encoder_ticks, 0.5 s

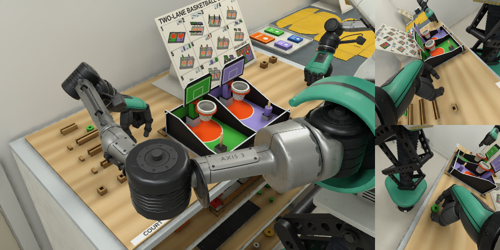R joints 52 90 -64 103 125 -78 -86, 322 -369 27, -19 -1 -98, -4 100 0, 15, tips 15 25 124, 15 67 125, 6 44 75, -10 41 66, -21 39 60. L joints 91 67 -84 82 125 -86 -71, 470 314 130, -14 0 -99, -3 100 0, 14, tips 15 -27 124, 15 -68 125, 7 -44 74, -10 -41 66, -21 -39 59. Torso joints 257. Base. Camera -109 700 707, 57 -54 -62, -69 -72 0
2641,3076,1319,3219,3472,1159,1072,15,15,25,124,15,67,125,6,44,75,-10,41,66,-21,39,60,3089,2810,1090,2986,3474,1064,1242,14,15,-27,124,15,-68,125,7,-44,74,-10,-41,66,-21,-39,59,257,0,0,2048

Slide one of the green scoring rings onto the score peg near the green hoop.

2641,3076,1319,3219,3472,1159,1072,0,16,33,123,16,56,123,6,44,72,-10,41,63,-20,40,58,3089,2810,1090,2986,3474,1064,1242,13,15,-27,124,15,-67,125,6,-43,73,-10,-41,66,-21,-39,59,257,0,0,2048
